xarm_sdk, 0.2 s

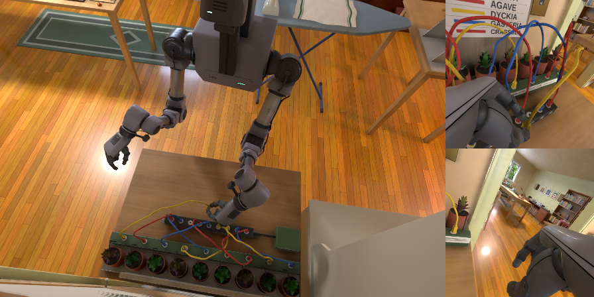R 498 -341 180, 31 -3 -95, 79 -55 27, 11, tips 15 28 125, 22 64 126, 5 43 74, -11 40 66, -27 38 59. L 563 68 148, -25 -65 -72, -97 13 21, 0, tips 14 -36 124, 21 -56 125, 5 -45 63, -12 -43 55, -28 -40 51. Base. Camera 838 156 1158, -47 -10 -87, -26 96 3
right.set_servo_cartesian([498.3, -340.6, 179.9, 164.1, -8.5, 57.3])
right.set_gripper_position(96)
right.move_thumb(15.1, 28.0, 124.7)
right.move_index(22.0, 64.5, 125.7)
right.move_middle(5.0, 43.2, 73.8)
right.move_ring(-11.3, 40.3, 65.7)
right.move_little(-27.1, 38.0, 59.5)
left.set_servo_cartesian([563.5, 67.9, 147.7, 163.5, -41.2, -86.9])
left.set_gripper_position(0)
left.move_thumb(14.3, -35.8, 124.2)
left.move_index(21.2, -55.6, 125.4)
left.move_middle(5.0, -44.5, 62.9)
left.move_ring(-11.8, -43.3, 55.3)
left.move_little(-27.8, -40.2, 50.9)
base.move(0.0, 0.0, 0.0)

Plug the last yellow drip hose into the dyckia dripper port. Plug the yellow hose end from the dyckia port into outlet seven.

right.set_servo_cartesian([498.4, -340.5, 179.8, 164.2, -8.6, 57.3])
right.move_thumb(15.1, 28.1, 124.7)
right.move_index(22.0, 64.3, 125.3)
right.move_middle(5.0, 43.2, 73.9)
right.move_ring(-11.4, 40.3, 65.8)
right.move_little(-27.2, 38.0, 59.2)
left.set_gripper_position(2)
left.move_thumb(20.1, -58.6, 115.3)
left.move_index(19.2, -32.7, 114.3)
left.move_middle(5.0, -44.5, 62.8)
left.move_ring(-11.7, -42.9, 55.7)
left.move_little(-27.6, -40.3, 50.9)
base.move(-0.9, -2.2, 0.0)
